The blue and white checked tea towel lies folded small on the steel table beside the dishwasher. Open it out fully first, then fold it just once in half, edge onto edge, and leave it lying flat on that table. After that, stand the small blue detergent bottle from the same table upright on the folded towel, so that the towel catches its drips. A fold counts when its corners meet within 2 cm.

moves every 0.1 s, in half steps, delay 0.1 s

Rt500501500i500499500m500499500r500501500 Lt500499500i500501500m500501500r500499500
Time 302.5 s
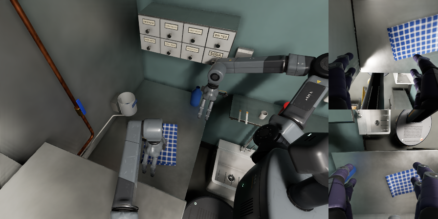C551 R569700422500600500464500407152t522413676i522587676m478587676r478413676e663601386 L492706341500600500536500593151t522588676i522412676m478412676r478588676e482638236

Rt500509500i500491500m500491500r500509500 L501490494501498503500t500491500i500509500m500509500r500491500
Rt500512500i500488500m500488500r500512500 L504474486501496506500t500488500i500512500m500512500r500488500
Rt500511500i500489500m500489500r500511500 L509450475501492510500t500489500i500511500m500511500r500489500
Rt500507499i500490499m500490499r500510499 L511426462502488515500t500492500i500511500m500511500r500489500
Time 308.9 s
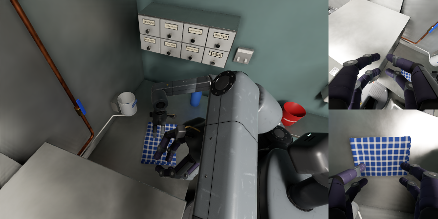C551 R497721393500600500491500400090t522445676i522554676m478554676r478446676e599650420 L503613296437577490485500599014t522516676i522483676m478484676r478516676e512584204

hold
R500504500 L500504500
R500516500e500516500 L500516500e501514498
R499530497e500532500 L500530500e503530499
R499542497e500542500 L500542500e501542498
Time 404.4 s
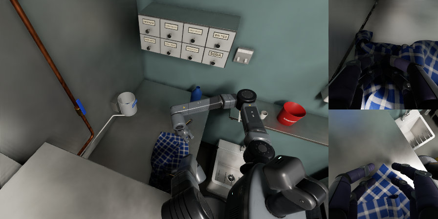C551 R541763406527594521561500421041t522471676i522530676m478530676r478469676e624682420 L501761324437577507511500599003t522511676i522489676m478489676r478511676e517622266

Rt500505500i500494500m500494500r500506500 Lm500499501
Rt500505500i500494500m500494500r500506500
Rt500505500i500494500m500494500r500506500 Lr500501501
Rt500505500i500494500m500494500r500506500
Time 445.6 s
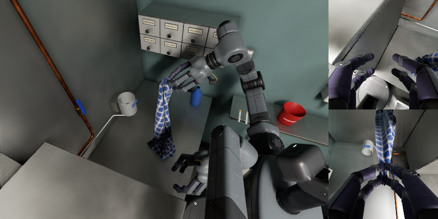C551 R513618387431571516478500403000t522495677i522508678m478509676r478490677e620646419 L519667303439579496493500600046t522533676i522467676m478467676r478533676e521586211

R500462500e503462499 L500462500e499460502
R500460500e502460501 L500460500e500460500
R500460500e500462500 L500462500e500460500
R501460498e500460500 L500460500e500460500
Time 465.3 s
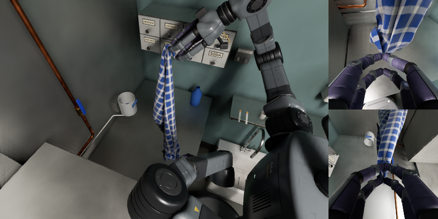C551 R513582387431571516478500403000t522495677i522508678m478509676r478490677e622608419 L524719337438564546559500580000t522507677i522489678m478494676r478506676e498601272

hold
hold
hold
R506500506503500499500 L498480496498496499500
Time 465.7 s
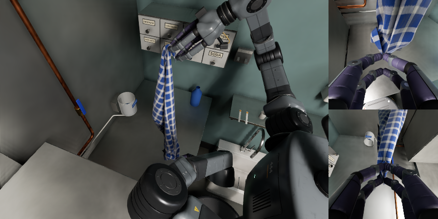C551 R513582387431571516478500403000t522495677i522508678m478509676r478490677e622608419 L524719337438564546559500580000t522507677i522489678m478494676r478506676e498601272

R512500515508498498500 L495456492498492499500
R520502524515496495500 L490426489499488497500
R527502533519494493500 L486400484499486497500
R531502538521492492500 L484388483499484497500
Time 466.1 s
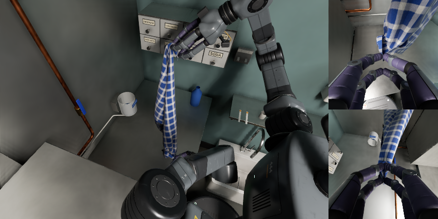C551 R516583392433571520480509402000t522495677i522508678m478509676r478490677e624609419 L522707335437566541554500584000t522507677i522489678m478494676r478506676e496596267

R531504538521492492500 L484384483499482497500
R530504539521492492500 L484382483497482498500
R531504541522494490500 L483382482497482498500e504446437
R531504541522494490500 L482384484499480497500
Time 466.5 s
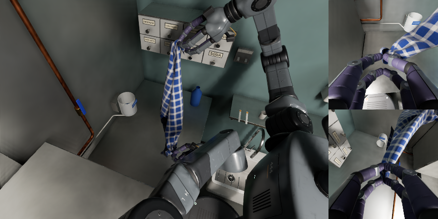C551 R523584402436571529488528405000t522495677i522508678m478509676r478490677e632612418 L518678331433568530541500591000t522507677i522489677m478494676r478506676e494580248

R530504539522492490500 L483384485499480497500
R531506541522492490500 L484386483498482499500
R534506544523494489500 L485390482498484499500
R540510550525494482500 L485398482501484498500
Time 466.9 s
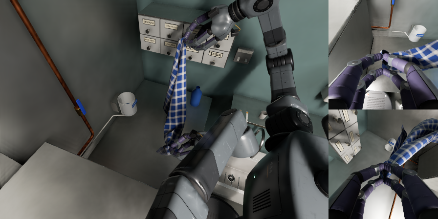C551 R529585411438570536495543410000t522495677i522508678m478509676r478490677e637614417 L515656327431569522530499595000t522507677i522489677m478494676r478506676e495574238

R544514555528494477500 L484406481503486499500
R545514556529496476500 L484414481503486499500
R545516556530496474500 L487414480503486499500
R545516556532496475500 L487414480503488499500
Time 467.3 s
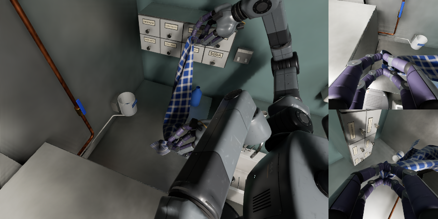C551 R539588424448570549508561421000t522495677i522508678m478509676r478490677e644616415 L512635322431570516520497598000t522507677i522489677m478494676r478506676e497569228

R547516557531496477500e532520487 L487416480503488499500e531464458
R547516557529496476500 L487416480504486500500e542452458
R548516555530496474500 L488414481504486500500e536462464
R546516554530496474500 L488416481504488498500e541462464
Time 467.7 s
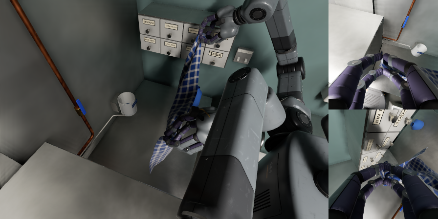C551 R550591438459565563524575438000t522495677i522508678m478509676r478490677e652620411 L509616318430570512511494599000t522507677i522489677m478494676r478506676e503562219

R541516551528496477500 L488422481503488499500e537468466
R531512541520496482500 L491438485503490499500e522482480
R521506527514498490500 L492460490
R509504512508500495500 L493482496
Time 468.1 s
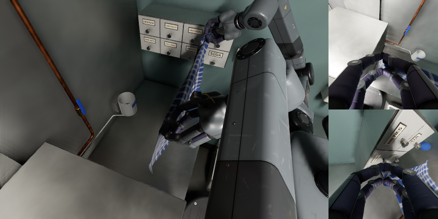C551 R559594449466558574538580454000t522495677i522508678m478509676r478490677e662624405 L507599314430571508503491600000t522507677i522489677m478494676r478506676e511556212

R501502503 L497496498500498500500
hold
hold
hold
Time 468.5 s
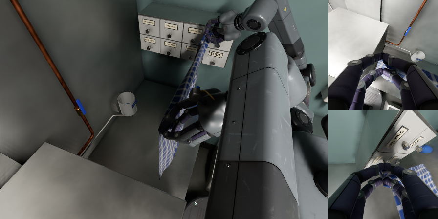C551 R559595449467557575539581455000t522495677i522508678m478509676r478490677e662625405 L507599314430571508502491600000t522507677i522489677m478494676r478506676e511556211

hold
hold
hold
hold
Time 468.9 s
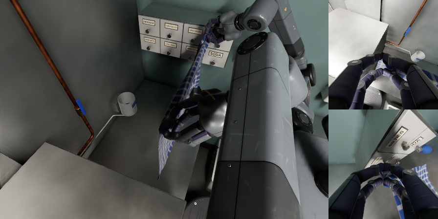C551 R559595449467557575539581455000t522495677i522508678m478509676r478490677e662625405 L507599314430571508502491600000t522507677i522489677m478494676r478506676e511556212

hold
hold
hold
hold
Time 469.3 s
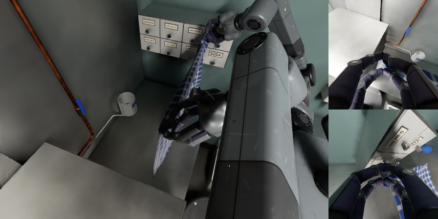C551 R559595449467557575539581455000t522495677i522508678m478509676r478490677e662625405 L507599314430571508502491600000t522507677i522489677m478494676r478506676e511556212

hold
hold
hold
hold
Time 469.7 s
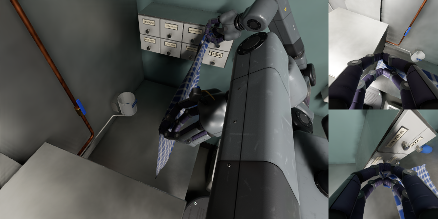C551 R559595449467557575539581455000t522495677i522508678m478509676r478490677e662625405 L507599314430571508502491600000t522507677i522489677m478494676r478506676e511556212

R502500501
R502506501e500506500 L499508497e500506500
R500514500e500516500 L499518497e500516500
R500524500e500526500 L498528499e502526501
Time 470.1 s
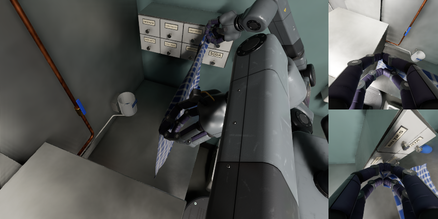C551 R559596449467557575539581455000t522495677i522508678m478509676r478490677e662626405 L507601314430571508502491600000t522507677i522489677m478494676r478506676e511557211

R499534502e500534500 L498536499e502534501
R501542503e501540498 L500542500e499540502
R502548501e505542496 L500550500e498542503
R502548501e506542494 L499552497e497542501
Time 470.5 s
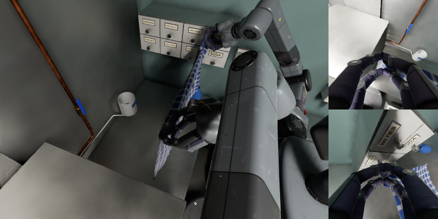C551 R559604449467557575539581455000t522495677i522508678m478509676r478490677e662632404 L507608314430571508502491600000t522507677i522489677m478494676r478506676e511563212

R500542500e504540498 L499546497e499540502
R500538500e500538500 L499540497e499540502
R500536500e499538502 L498538499e500540500
R500538500e499540502 L498540499e502540501
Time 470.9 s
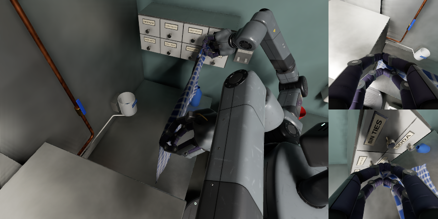C551 R559615449467557575539581455000t522495677i522508678m478509676r478490677e663644404 L507619314430571508502491600000t522507677i522489677m478494676r478506676e510575212

R500540500e499542502 L498542499e500540500
R500538500e499540502 L499540497e500540500
R500538500e500538500 L499540497e499540502
R498538499e500538500 L499540497e499538502
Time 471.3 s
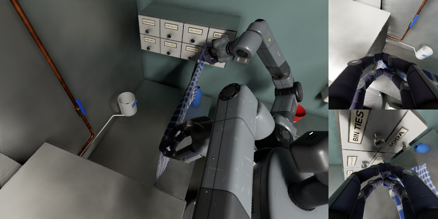C551 R559624449467557575539581455000t522495677i522508678m478509676r478490677e663653404 L507628314430571508502491600000t522507677i522489677m478494676r478506676e510584212

R498536499e500536500 L498538499e501536503
R499536502e499536502 L498536499e502536501
R499536502e499538502 L500536500e502538501
R500536500e499538502 L500540500e500540500
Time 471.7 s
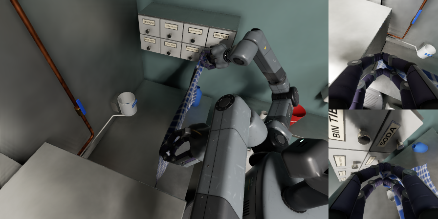C551 R559632449467557575539581455000t522495677i522508678m478509676r478490677e663661404 L507637314430571508502491600000t522507677i522489677m478494676r478506676e511592212

R500538500e499540502 L499542497e500540500
R500538500e500540500 L499540497e500540500
R500540500e500540500 L499542497e499540502
R500538500e500538500 L498540499e499540502
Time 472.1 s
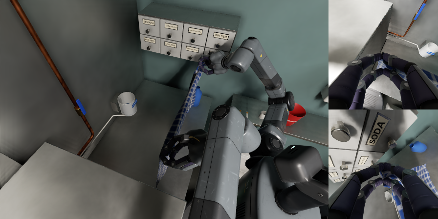C551 R559640449467557575539581455000t522495677i522508678m478509676r478490677e663668404 L507644314430571508502491600000t522507677i522489677m478494676r478506676e511599212

R500538500e500538500 L498540499e499540502
R500538500e500540500 L498540499e500540500
R500538500e499540502 L499540497e500540500
R500536500e496538502 L499536497e502538501
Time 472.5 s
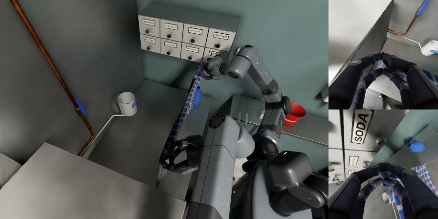C551 R559649449467557575539581455000t522495677i522508678m478509676r478490677e663677404 L507653314430571508502491600000t522507677i522489677m478494676r478506676e510608212

R500528500e492536505 L500530500e503536499
R499518502e491526506 L500520500e502528501
Re495512504 L499510497e500514500
R500500500 L499504497
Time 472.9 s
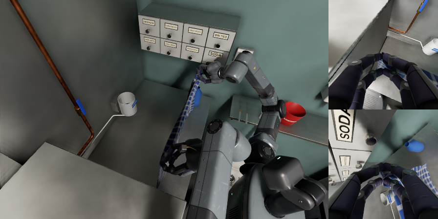C551 R559655449467557575539581455000t522495677i522508678m478509676r478490677e662684405 L507659314430571508502491600000t522507677i522489677m478494676r478506676e511615212

hold
hold
hold
hold
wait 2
